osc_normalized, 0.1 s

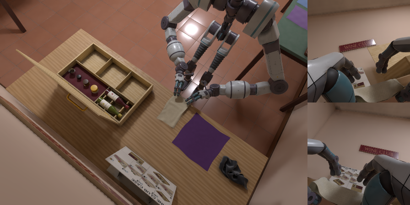R 605 8 823, 81 41 -42, 47 -1 88, 69, tips 21 13 154, 30 102 155, 6 103 155. L 605 105 823, 79 -44 -42, -47 1 -88, 69, tips 21 -14 153, 30 -102 155, 6 -104 155. Base. Camera 1327 168 2197, -37 -18 -91, -59 81 8

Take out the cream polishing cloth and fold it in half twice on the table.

[-0.013, -0.001, 0.002, 0.000, 0.000, 0.000, -0.02, 0.000, 0.000, 0.000, 0.000, 0.000, 0.000, 0.000, -0.008, 0.000, -0.016, 0.000, 0.004, 0.000, 0.000, 0.000, -0.02, 0.000, 0.000, 0.000, 0.000, 0.000, 0.000, 0.000, 0.000, 0.000, 0.000, 0.000, 0.000]
